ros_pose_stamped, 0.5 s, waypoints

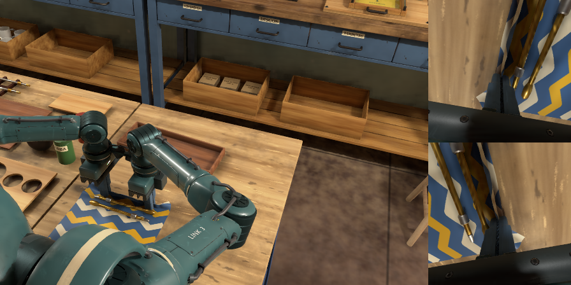R 497 -49 13, 1 0 -100, 100 1 1, 2. L 497 79 13, 0 0 -100, -100 0 0, 2. Base. Camera -148 -415 816, 74 23 -63, 33 -94 4
right_pose: {position: {x: 0.4974, y: -0.0493, z: 0.0130}, orientation: {x: 0.705, y: 0.710, z: 0.002, w: 0.002}}
right_gripper: {position: 0.0018}
left_pose: {position: {x: 0.4968, y: 0.0788, z: 0.0130}, orientation: {x: -0.708, y: 0.706, z: -0.002, w: 0.001}}
left_gripper: {position: 0.0017}
base: {forward: 0.0000, left: 0.0000, turn_left: 0.000}

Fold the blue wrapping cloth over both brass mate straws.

right_pose: {position: {x: 0.4945, y: -0.0513, z: 0.0151}, orientation: {x: 0.708, y: 0.707, z: 0.008, w: 0.008}}
right_gripper: {position: 0.0031}
left_pose: {position: {x: 0.4946, y: 0.0784, z: 0.0146}, orientation: {x: -0.707, y: 0.707, z: -0.007, w: 0.007}}
left_gripper: {position: 0.0000}
base: {forward: 0.0000, left: -0.0002, turn_left: 0.000}
